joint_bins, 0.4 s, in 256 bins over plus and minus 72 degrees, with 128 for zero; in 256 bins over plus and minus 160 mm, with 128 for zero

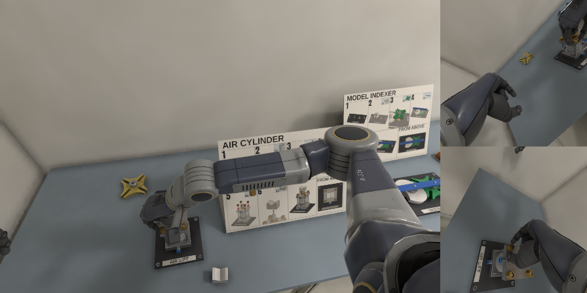R joints 28 79 -101 103 64 -47 21, 425 34 127, 0 0 -100, 48 88 0, 9, tips 14 29 124, 15 65 125, 7 43 68, -10 41 60, -22 40 54. L joints 98 85 -83 118 89 -61 -1, 397 334 232, 0 0 -100, -94 34 -1, 12, tips 15 -28 124, 15 -66 125, 7 -44 74, -10 -40 66, -21 -39 60. Torso joints 653. Base. Head -18 42. Camera 113 -24 671, 71 -23 -67, -31 -95 0

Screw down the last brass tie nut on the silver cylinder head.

128 128 128 128 128 128 129 7 129 132 128 128 124 128 127 129 132 128 127 131 128 128 131 128 128 128 128 128 128 128 29 128 128 128 128 128 128 128 128 128 128 128 128 128 128 128 128 128 128 128 128 128
